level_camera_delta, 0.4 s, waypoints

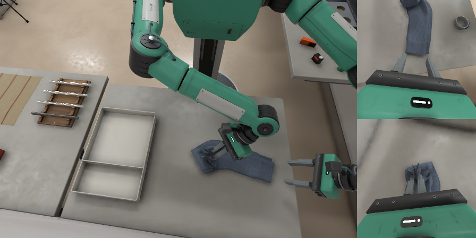R 102 657 207, -58 78 -22, -35 0 94, 7. L 338 644 144, -59 77 26, 40 0 92, 54. Base. Camera 1514, -3 88 47, 100 3 0

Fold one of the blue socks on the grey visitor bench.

R507514503497502509501 L500500500 B500500500
